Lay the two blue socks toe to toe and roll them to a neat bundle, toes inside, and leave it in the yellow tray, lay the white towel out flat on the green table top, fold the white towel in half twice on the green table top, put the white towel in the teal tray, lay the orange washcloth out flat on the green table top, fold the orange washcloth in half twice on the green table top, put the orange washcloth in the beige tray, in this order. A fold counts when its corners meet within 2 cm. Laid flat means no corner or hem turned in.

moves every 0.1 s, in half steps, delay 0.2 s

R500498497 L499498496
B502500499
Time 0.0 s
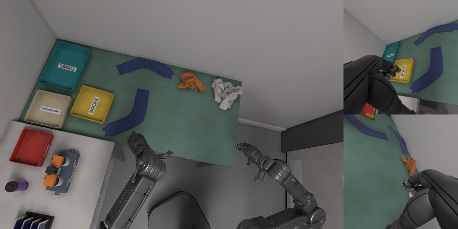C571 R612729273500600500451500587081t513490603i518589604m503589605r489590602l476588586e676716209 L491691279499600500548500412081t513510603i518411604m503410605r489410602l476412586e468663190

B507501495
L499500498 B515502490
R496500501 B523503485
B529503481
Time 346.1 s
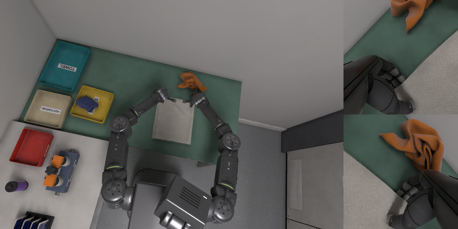C571 R564794364496597477514524596033t513516605i518563605m503561605r490561602l477562592e594727286 L518794371497598478485478404034t512485605i518438605m504438605r489439602l477437592e463733304

Ri500496500m500497500r500497500l500497500 Lt501492498i500505499m500504499r500503500l500503500
R499500496t500501500r500497500l500497500 Li500503500m500503500r500503500l500504500
Rt499498501i500500501m500498500r500497500l500497500 Lt500500501
Rm500498500r500497500l500497500 Lt499503501i500500501r500502500
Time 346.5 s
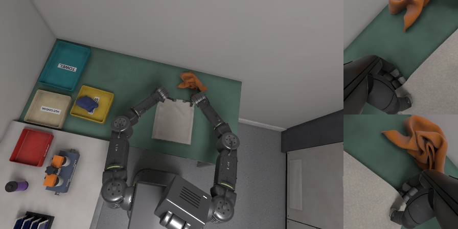C571 R564795363496596473514527595018t514526603i518557604m503557605r490556602l477557592e593727286 L518794370496597475485475404020t513475603i518443604m504441604r489443602l477442592e464733304

Rr500497500 Lr500502500l500502500
Rl500498500 Lm500501500r500503500l500502500
Rt500499500m500499500r500498500 Lt500501501
Rl500499500 Lt500501501
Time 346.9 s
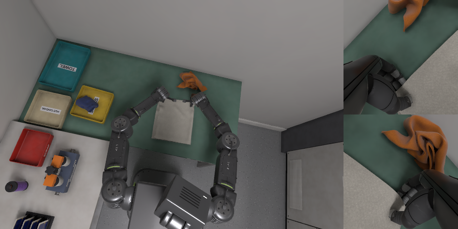C571 R564795363496596473514528595019t513524604i518557605m503555605r490552602l477554592e593727286 L518794370496597475485474405020t513476603i518444605m504443605r489446602l477445592e464733304

hold
Lm500501500r500501500l500501500
hold
Li500500501l500501500
Rt500504500i500498500m500499500 Lt500495499i500503500m500502500
R500500497t501509498i500495499m500497499 L497500497t501490498i500505499m500503500r500501500l500501500
Rl500499500 Li500505499
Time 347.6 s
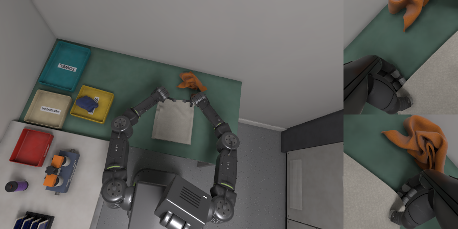C571 R564795363496596473514528595019t513524604i518557605m503554605r490551603l477552592e593727286 L518794370496597475485474405020t513477604i517445605m504445605r489449602l477448592e464733304

Rt500507498i500496499m500497499r500499500 Lt500492498i500504499m500503499r500502500l500502500
Rr500498500l500498500 Li500504499m500503499r500502500l500502500
Lt500495499m500503499r500502500l500502500
Ri500498500m500498500
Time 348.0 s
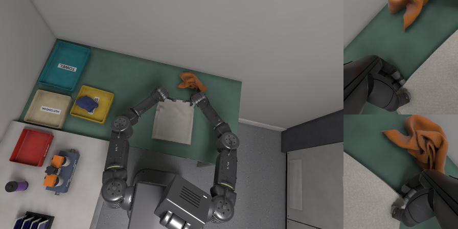C571 R564795363496596472514528595009t513530602i518553604m503551604r490550603l477551592e593727286 L518794370496597474485474405008t514469603i518449605m504448605r489451602l477449592e463733304

Rt500504499 Lm500502500r500502500l500501500
Ri500497500r500499500 Li500504500m500503500l500501500
Rm500498499r500498500l500499500 Lt500495498i500504499l500502500
Rt500504499 Lr500501500
Ri499497499m501497500l500499500 L499500496t500494498i500504499m500503499r500502500l500502500
Rl500499500
Rt500505499
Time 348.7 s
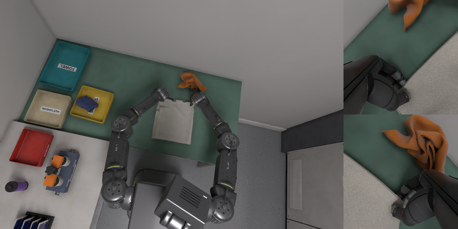C571 R564795363496596472514528595007t513531603i518551605m503550604r490548603l477549592e593727286 L518794370496597475485474405006t514469603i518450604m504450605r489454602l477452592e463733304

Ri500497499m500498499r500499499l500499500 Li499504499
Ri500496499l500499500
Rm500497499r500498500l500499500
Rt500505498l500499500
Rt501509497i500494498m500497499 Lt501490497i500506498m500503499
Rt501515494i500491497m500495498 Lt501484494i500509497m500505498
hold
Rt501515494i500491497l500499500 L500498497t501484493i500510496m500506498l500501500
R500498497503500500500t501515494i499490497 L500498497503500500500r500501500
R499496496507500499500m500495498r500498499 L499496496507500499500
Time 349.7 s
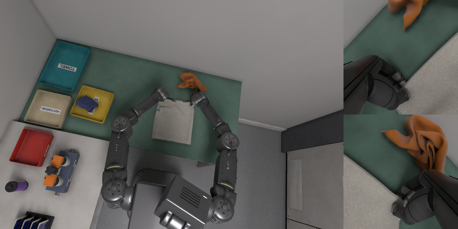C571 R564795363496596472514528595003t514533603i518550605m504547604r490546603l477547592e593727286 L518794370496597475485474405003t514467603i518451605m503451605r489455602l477453592e463733304

R499492493511500498500l500499500 L498492494511500498500
R499486490516500497500t501515493i500489496 L498488491514500498500t501484493
R501482489516500497500m500495498r500498500l500499500e532488491 L498482489516500497500
R500476487517500498500 L498478489516500497500i499510497l500501500
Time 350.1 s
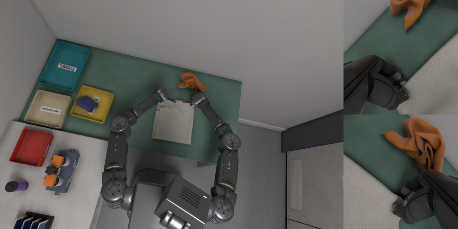C571 R564794363497597476515524596002t513534603i517550605m503546604r489545602l477546592e595727286 L518793370496598478485478404002t514467603i518451605m503453604r489456602l477454592e462733304

R498472486517500498500t501515494 L498472486516500497500r500501500
R498466483517500498500 L498468483516500497500e467488499
R499462480517500498500 L497462481516500497500m501505498
R497458479517500498500i499489496m501495498r500499500l500499500 L497458479516500497500i499511496
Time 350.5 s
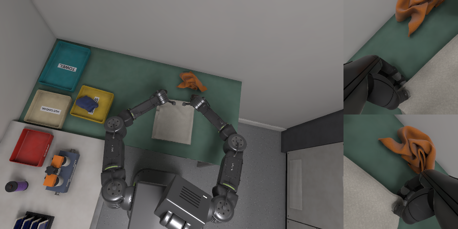C571 R564790362498599486515514598001t514535602i518550605m503546604r489543602l477545592e601725284 L517790369498599487485487402001t514466603i518452605m503454604r489456602l477455592e456733303

R497458481516500497500t501515494 L496460480514500498500
R498470486 L497472484510500499500t501484494
Rm500494498 Lr500501500l500501500
Rl500499500 Lt501483493
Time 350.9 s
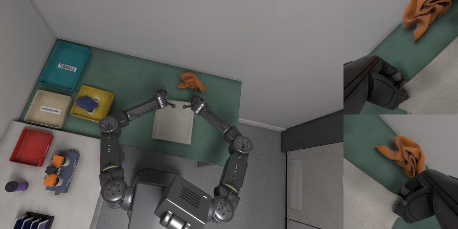C571 R563784360500600495515505599000t513535603i517550605m504547605r489543602l477544592e607722281 L517784366499600496485496401001t514467603i518452605m504454604r489457602l477455592e450731303

Ri500488496r500499500
Rt502515493 Lm500506498l500501500
Rm501494497
Rt501516493i499488496m501493497 Lr500501500
Lt501483493i498512496
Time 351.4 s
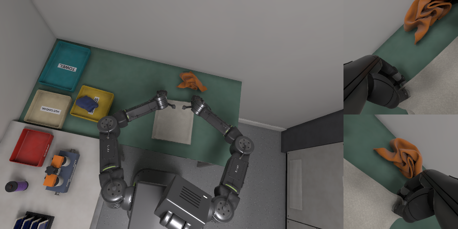C571 R563783359500600496515504599000t514535603i518549605m503546605r489542602l477543592e608722281 L517783366499600497484497401001t514466603i518452605m504454605r489458602l477457592e448731303

hold
R499500498i499488495r500499500l500499500e494494502 Li499512495e503496500
Re494490502 L499500498t501482492i500513495l500501500e504490499
Re491486502 Lr500501500e507484496
R500500497t501517493e490484501 Le509480495
Re487480500 Lt501482492m500506497e512476495
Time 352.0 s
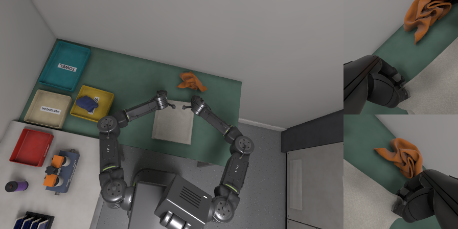C571 R563783359500600496515504599000t514535603i518549606m504546605r489541602l477543592e608721281 L517783366499600497484497401000t514466604i518452606m504454605r489459602l476457592e449730303

Re484478500 Le513474494
Re484474500 Le515472493
Rt501517492e482474500 Le515470493
Re482474500 Le515470493
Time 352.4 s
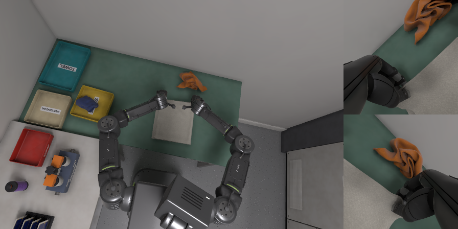C571 R563783359500600496515504599000t514535603i518549606m504546606r489541602l477542592e606718281 L517783366499600497484497401000t514466604i518452606m503454605r489460602l476458592e450726302

R500498497501500502500e482476500 Le515472493
Re482478500 Le516474494
Re483482499 L500496497e515476495
Re484486500 Le512482495
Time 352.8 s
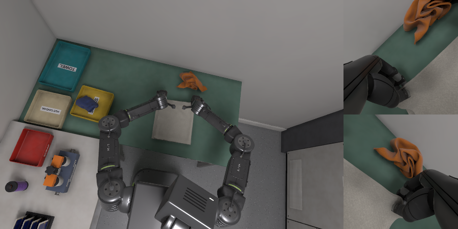C571 R563783359500600496515504599000t514535603i518549606m504546606r489541602l477542592e604713281 L517783366499600497484497401000t514466604i518452606m503454605r489460602l476458592e452722301

R499496498
hold
hold
hold
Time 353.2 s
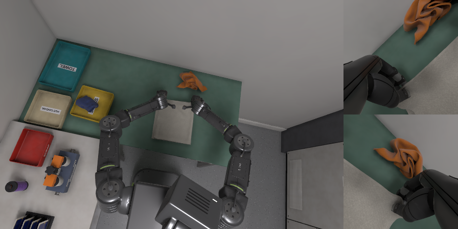C571 R563783359499600496515504599000t514535603i518549606m504546606r489541602l477542592e602711280 L517783365499600497484497401000t514466604i518452606m503454605r489460602l476458592e453718300

hold
R500498497
R500496494 L499496496
R497488484507500499500 L495486485507500499500
R495476470513500497500 L494474471514500498500
R493466458519500497500 L492466460520502496500
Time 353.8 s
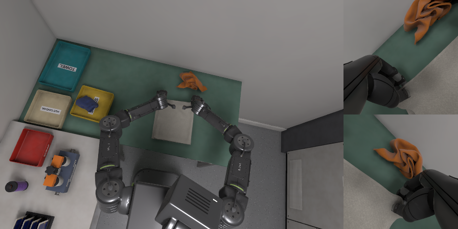C571 R563783359500600497515504599000t514535603i518549606m504546606r489541602l477542592e602710280 L517783365499600497484497401000t514466604i518452606m503454605r489460602l476458592e453718300

R491462453521500497500 L494462453523502496500
R491464450524500498500 L492466451523500496500
R491470450524500498500 L494470450523500496500e460502481
R491478450523500496500 L494478450523500496500
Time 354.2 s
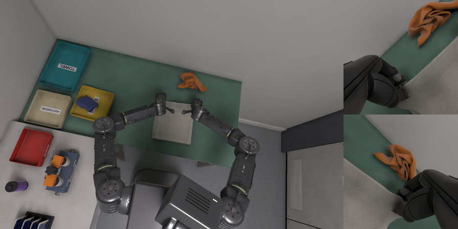C571 R562778353501600507515493599000t514535603i518549606m504546606r489541602l477542592e608710277 L516777360501600508484508402000t514466604i518452606m503454605r489460602l476458592e446719298

R491484450523500496500 L492484451523500496500
R491492447523500496500 L491492450523500496500
R491496447524500498500e519516476 L491496447523500496500
R493500446524500498500 L491498447523500496500
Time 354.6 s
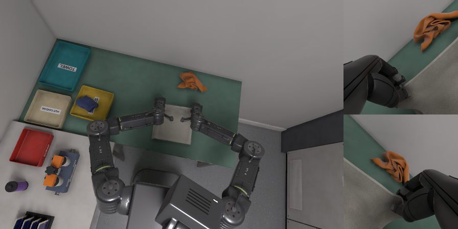C571 R561775346504598520514480597000t514536603i518550606m504546606r489541602l477542592e614711273 L515774353503598521484521403000t514466603i518452606m503454605r489460602l476458592e440720295

R493500446524500498500 L493498446523500496500
R493502446521500497500 L491500447523500496500
R494500447523500496500 L493502448523500496500
R494502447523500496500 L494502450523500496500
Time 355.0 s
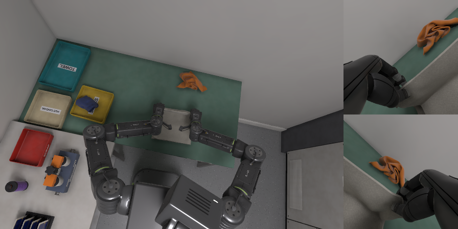C571 R560775338505594532514467593000t514536603i518550606m504546606r489541602l477542592e617714268 L513773345505594533485533407000t514465603i518452606m503454605r489460602l476458592e435723290

R493502448523500496500 L494502453523500496500e487520479
R492504451521500497500 L495504454521500497500
R492506454521500497500 L495506454521500497500e492526472
R495508457520500499500e499532474 L495510457520500499500
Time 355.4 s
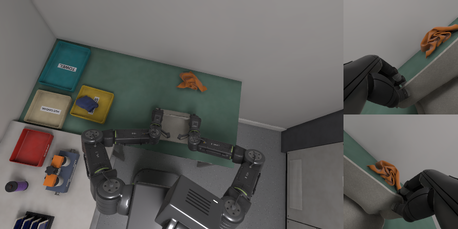C571 R559775331507590544513456589000t514536603i518550606m504546606r489541602l477542592e618718264 L512774338507589545486545412000t514465603i518452606m503454605r489460602l476458592e432727286

R495510460519500497500 L495512457519500497500e493536461
R496516461519500497500e496544461 L495514460519500497500e493540456
R494518463519500497500e495552451 L494516463519500497500e494542450
R494522463519500497500e493556446 L493520464520500496500e496542446
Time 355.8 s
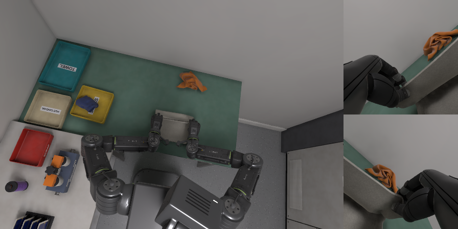C571 R558776325508584553512446583000t514536603i518550606m504546606r489541602l477542592e619723260 L512775331508584554486555417000t514465603i518452606m503454605r489460602l476458592e431731282

R496526464519500497500e490554445 L496524464519500497500e499542443
R497528466521500497500 L495528467519500497500
R497528469519500497500e485544455 L497528469519500497500e505534454
R496520477514500498500 L496522477514500498500
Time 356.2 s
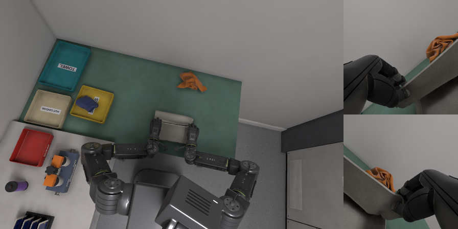C571 R557780319510578561511438578000t514536603i519550606m504546606r489541602l477542592e618731253 L511778326510578562487563423000t514465603i518452606m503454605r489460602l476458592e430738273

Lm501507497
hold
Rt501515493
R500500497
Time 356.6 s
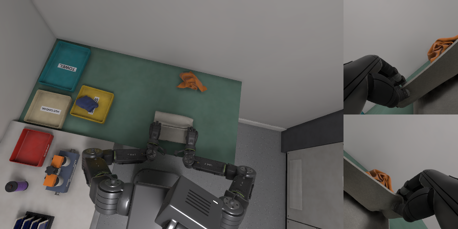C571 R557782316511574567511432573000t514537603i519550606m504546606r489541602l477542592e616737247 L510781323510573568488568428000t514465603i518452606m503454605r489460602l476458592e431742267

hold
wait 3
R498504489504500499500e498510489 L498504489503500500500
R499510477507500499500 L499510477507500499500e500514476
R498514467507500499500e494522466 L498514467507500499500
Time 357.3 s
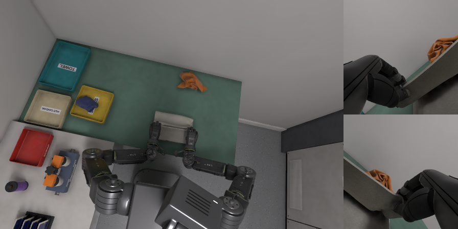C571 R557783316511573567511432573000t514536603i519550606m504546606r489541602l477542592e616737247 L510781323510573568488569428000t514465603i518452606m504454605r489460602l476458592e431742267

R497514463507500499500i498486495 L498514464509500498500e501520462
R498514464509500498500e495524460 L498514464509500498500
R500514469509500498500 L498516467509500498500e503520461
R499514472507500499500e494520466 L498514470
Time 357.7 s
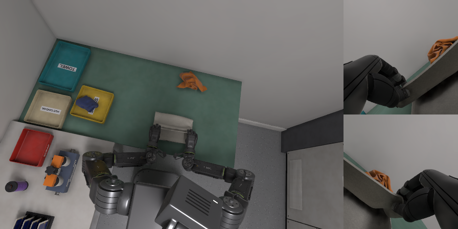C571 R556784312511571569510430570000t514537603i518550606m504547606r489541602l477542592e615740242 L510783319511570570488571431000t514465603i518452606m504454605r489460602l476458592e431745263

R498512473 L498512473504500499500e501514465
R498510473503500500500e494514468 L498512476
R496510474503500500500 L498512476503500500500e501512467
R498508476e495514470 L497512479503500500500
